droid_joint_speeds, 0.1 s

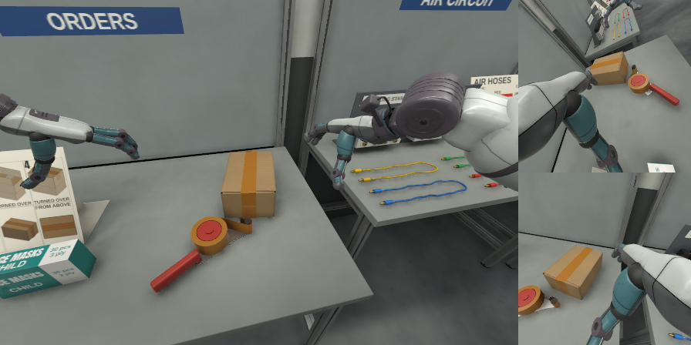R joints 109 65 -70 124 73 -60 64, 676 -160 254, -4 42 -91, 100 9 0, 119, tips 21 -44 130, 30 160 130, 6 160 131. L joints 116 83 -74 111 111 -67 -29, 623 407 265, 0 0 -100, -58 82 0, 119, tips 21 44 130, 30 -160 131, 6 -161 131. Torso joints 383. Base. Head 0 38. Camera 239 0 566, 79 0 -62, 0 -100 0

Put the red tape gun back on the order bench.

done
